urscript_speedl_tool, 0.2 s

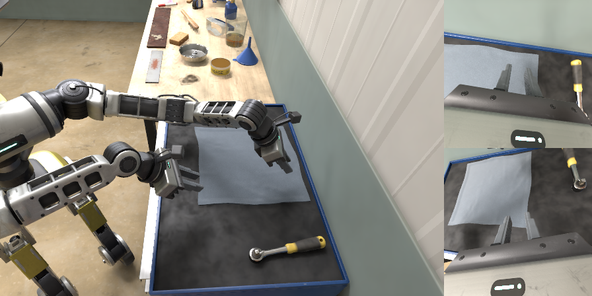R -33 580 437, 70 67 26, 32 4 -95, 28. L 218 596 521, 59 81 -2, -3 0 -100, 28. Camera 682, 4 72 69, 100 -6 0

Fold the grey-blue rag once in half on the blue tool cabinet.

speedl(in_tool([-0.007, -0.018, 0.097, 0.15, 0.18, -0.26]), a=5) # right
rq_move(190) # right
speedl(in_tool([0.103, 0.131, 0.108, 0.00, 0.00, 0.00]), a=5) # left
rq_move(191) # left
